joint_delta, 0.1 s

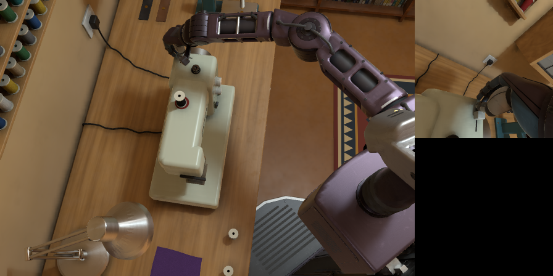R joints 88 6 -110 50 82 -40 34, 673 22 283, 0 0 -100, 94 35 0, 2, tips 13 32 104, 20 47 105, 5 47 105, -8 34 56, -18 33 50. Torso joints 779. Camera 98 265 1253, 30 -16 -94, -59 -81 -5

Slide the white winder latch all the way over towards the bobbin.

R508515491531490502523501t500500500i500499500m500500500r500500500l500500500
